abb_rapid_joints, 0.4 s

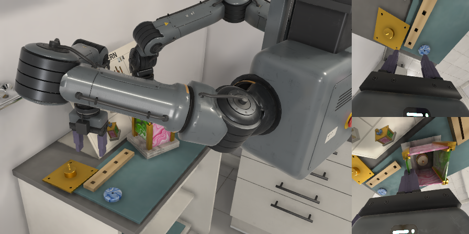R joints 106 -6 -117 75 -66 23 0, 506 57 147, 0 0 -100, -15 -99 0, 3. L joints 116 51 -124 112 -71 10 -92, 453 296 155, 0 0 -100, -86 -50 0, 60. Torso joints 606. Camera -307 769 824, 58 -62 -53, -71 -70 6
T_ROB_R: MoveAbsJ [106.4,-5.8,-116.8,74.7,-66.5,23.1,-0.1], vmax, fine, tool0;
T_ROB_R: g_MoveTo 2.9;
T_ROB_L: MoveAbsJ [115.7,50.6,-124.2,111.5,-71.2,10.0,-92.0], vmax, fine, tool0;
T_ROB_L: g_MoveTo 60.4;
Set_torso [605.6];

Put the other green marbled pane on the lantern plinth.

T_ROB_R: MoveAbsJ [103.6,-6.2,-118.0,73.9,-64.9,20.9,-0.1], vmax, fine, tool0;
T_ROB_R: g_MoveTo 0.0;
T_ROB_L: MoveAbsJ [115.7,50.7,-124.2,111.6,-71.2,10.0,-92.0], vmax, fine, tool0;
